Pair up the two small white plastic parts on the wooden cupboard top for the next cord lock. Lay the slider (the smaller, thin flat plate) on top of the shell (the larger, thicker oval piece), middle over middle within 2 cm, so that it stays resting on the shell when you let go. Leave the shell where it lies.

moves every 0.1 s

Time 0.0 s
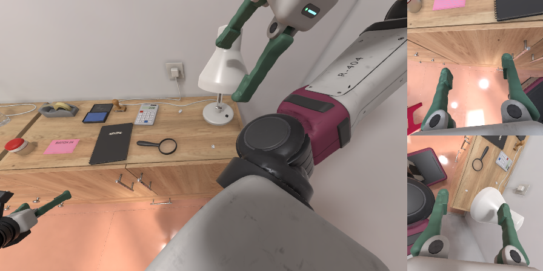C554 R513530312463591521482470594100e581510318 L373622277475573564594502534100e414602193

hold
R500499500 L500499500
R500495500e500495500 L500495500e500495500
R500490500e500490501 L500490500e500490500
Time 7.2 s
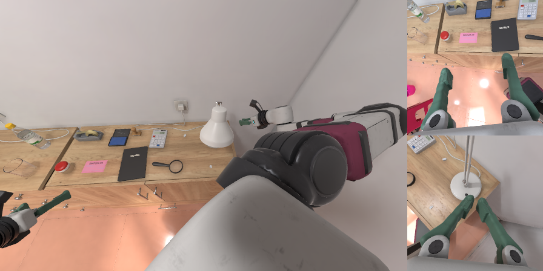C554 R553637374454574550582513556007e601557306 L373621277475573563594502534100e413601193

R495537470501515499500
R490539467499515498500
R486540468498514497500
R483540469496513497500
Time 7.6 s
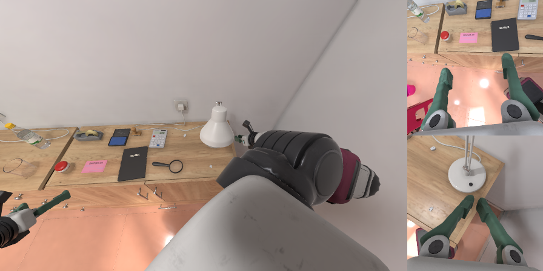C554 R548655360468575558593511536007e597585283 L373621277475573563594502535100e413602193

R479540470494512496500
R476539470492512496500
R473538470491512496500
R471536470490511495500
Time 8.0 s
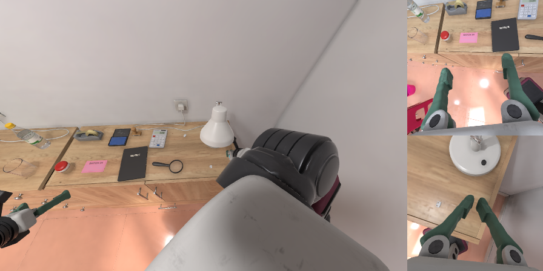C554 R537672346484583554598508517007e575607266 L373621277475573563594502535100e413602193

R469533469489510495500
R467530469489510495500
R469523472490508495500
R475515478492505496500 L500500500
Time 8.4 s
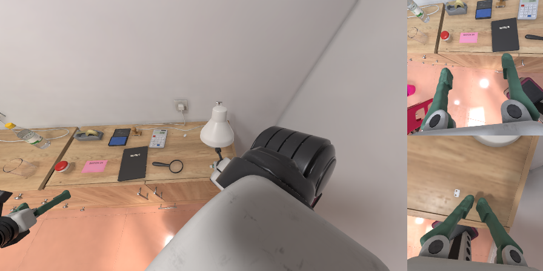C554 R523683333497591542600502504007e552616259 L373621277475573563594502534100e414602193

R485508487495503497500
R495503495
hold
hold
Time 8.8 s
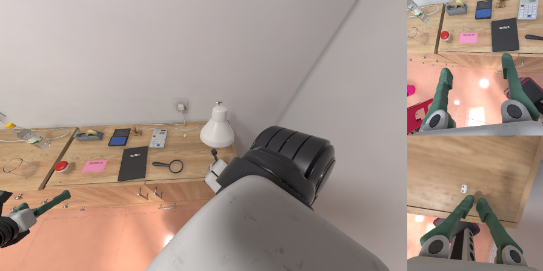C554 R520685331500592539600500502007e546617258 L373621277475573564594502534100e413602193

hold
hold
R495502506502500500500
R489505512504499500500
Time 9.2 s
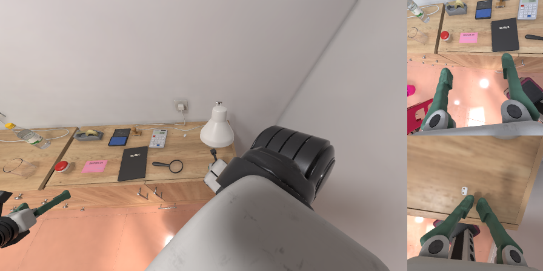C554 R519685333499591541600500502007e546617259 L373621277475573564594502534100e414602193

R484507518507498501500
R482508521508498501500
R488508514505498500500
R496508504
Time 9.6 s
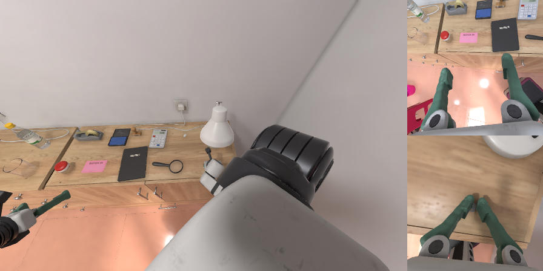C554 R513689339498588548600500505007e542619264 L373621277475573563594502534100e414602193

R500507500
R501505500
R501503500
hold
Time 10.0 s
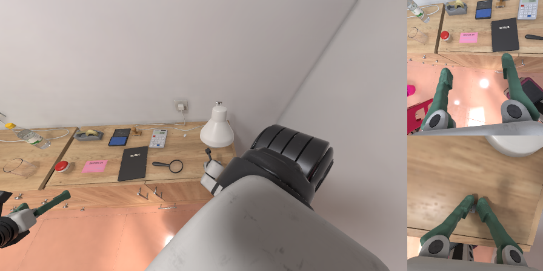C554 R513691340498587549600500505007e542619265 L373621277475573564594502534100e413602193

hold
hold
R505502498
R511502497
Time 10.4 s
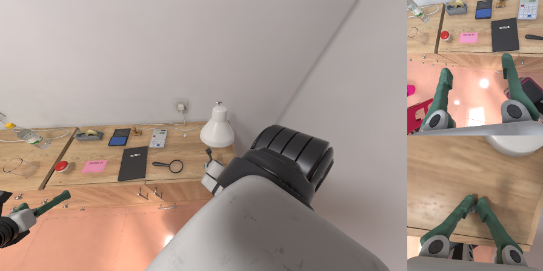C554 R514691339497587549600500505007e543619265 L373621277475573564594502534100e414602193

R517502495
R520502494
R521502494
R522502494
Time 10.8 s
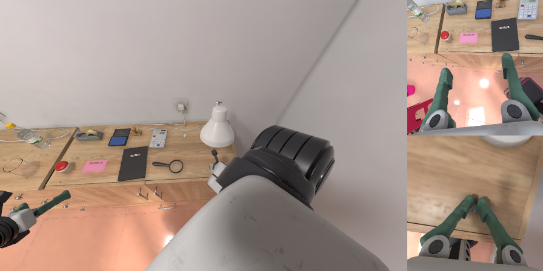C554 R522691337497587549600500505007e548618262 L373621277475573564594502534100e414602193

R522501494
R521501494
R520501493
R519501490
